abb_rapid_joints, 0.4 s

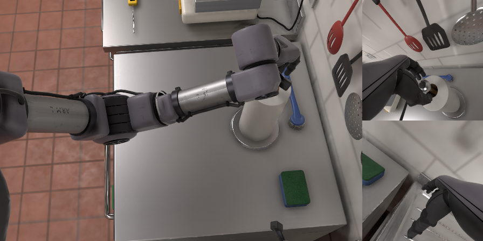R joints 41 -18 27 147 35 -151, 621 45 984, 0 0 -100, 100 0 0, 96, tips 15 -12 123, 26 105 124, 5 106 125, -16 106 122, -40 102 103. L joints 24 18 93 -3 -86 35, 572 439 1207, 1 -2 -100, -79 -61 1, 47, tips 15 -15 125, 23 -78 125, 5 -78 126, -11 -40 66, -27 -38 59. Torso joints 737. Camera 315 -23 1983, 3 43 -90, 100 -8 -1
T_ROB_R: MoveAbsJ [40.9,-18.2,26.6,147.2,35.3,-150.9], vmax, fine, tool0;
T_ROB_R: g_MoveTo 96.0;
T_ROB_R: Set_thumb [15.0,-12.0,123.1];
T_ROB_R: Set_index [25.9,105.4,124.4];
T_ROB_R: Set_middle [5.0,106.3,125.3];
T_ROB_R: Set_ring [-16.1,106.2,121.7];
T_ROB_R: Set_little [-39.7,102.0,103.2];
T_ROB_L: MoveAbsJ [23.5,17.6,92.9,-3.4,-85.9,34.8], vmax, fine, tool0;
T_ROB_L: g_MoveTo 47.3;
T_ROB_L: Set_thumb [15.0,-15.5,124.6];
T_ROB_L: Set_index [23.3,-78.0,125.3];
T_ROB_L: Set_middle [5.0,-77.6,125.5];
T_ROB_L: Set_ring [-11.3,-40.0,66.1];
T_ROB_L: Set_little [-27.1,-37.8,59.3];
Set_torso [737.3];

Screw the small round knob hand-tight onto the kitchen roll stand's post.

T_ROB_R: MoveAbsJ [40.9,-18.3,26.5,147.1,35.2,-150.8], vmax, fine, tool0;
T_ROB_L: MoveAbsJ [35.8,8.0,71.9,-30.6,-101.2,74.9], vmax, fine, tool0;
T_ROB_L: g_MoveTo 37.2;
T_ROB_L: Set_thumb [15.0,-20.5,124.6];
T_ROB_L: Set_index [23.3,-73.0,125.3];
T_ROB_L: Set_middle [5.0,-72.6,125.5];
T_ROB_L: Set_ring [-11.4,-39.9,66.3];
T_ROB_L: Set_little [-27.1,-37.8,59.4];
